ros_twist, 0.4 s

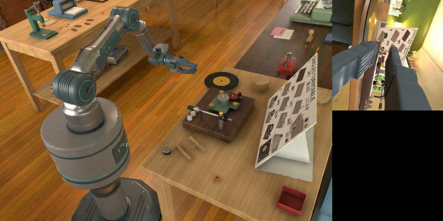R 408 508 58, 94 -34 -2, -1 -8 100, 17. Base. Camera 663 -803 876, -25 73 -63, 97 24 -10

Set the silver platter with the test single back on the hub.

twist: {linear: {x: 0.031, y: 0.000, z: -0.105}, angular: {x: -0.17, y: -0.01, z: 0.00}}
gripper: {position: 0.017}
cmd_vel: {linear: {x: 0.000, y: 0.000}, angular: {z: 0.000}}
